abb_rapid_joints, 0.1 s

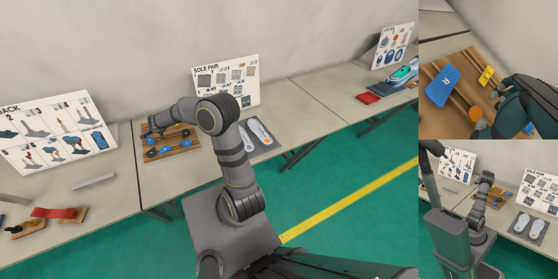R joints 0 33 31 103 -70 31 80, 535 187 42, -1 0 -100, 100 -2 -1, 24, tips 13 14 90, 14 64 92, 6 37 63. Torso joints 479. Base. Head -23 54. Camera 7 131 641, 54 -23 -81, -39 -92 0
MoveAbsJ [-0.1,32.6,30.6,102.8,-70.4,31.2,80.2], vmax, fine, tool0;
g_MoveTo 23.5;
Set_thumb [13.4,14.4,90.2];
Set_index [13.8,64.0,91.6];
Set_middle [5.5,37.0,62.6];
Set_torso [479.2];
Set_base [0.0,0.0,0.0];
Set_head [-22.8,54.5];

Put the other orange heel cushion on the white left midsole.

MoveAbsJ [-0.4,32.7,30.2,102.9,-71.1,30.7,81.1], vmax, fine, tool0;
g_MoveTo 23.6;
Set_thumb [13.5,14.0,89.9];
Set_index [13.8,64.2,91.7];
Set_middle [5.5,37.0,62.0];
Set_base [0.0,0.1,0.0];
